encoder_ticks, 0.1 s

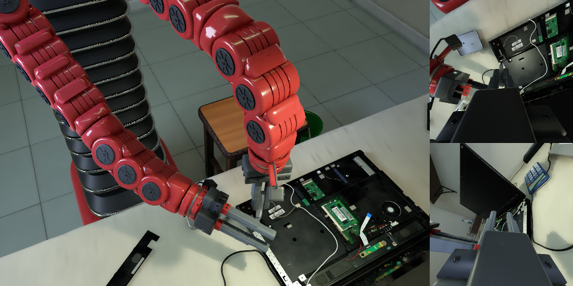R joints -14 15 -4 3 136 -9 -81, 761 173 111, 77 61 -16, 13 -40 -91, 24. L joints -25 29 19 -2 3 -26 149, 692 199 123, 1 -1 -100, 30 95 -1, 10. Torso joints 731. Camera 1018 -49 763, -60 27 -75, 43 91 -1
1886,2223,2007,2083,3600,1948,1123,24,1759,2374,2267,2027,2083,1748,3740,10,731

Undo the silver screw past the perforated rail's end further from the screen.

1889,2222,2005,2085,3592,1949,1129,24,1760,2381,2269,2020,2071,1751,3476,0,731
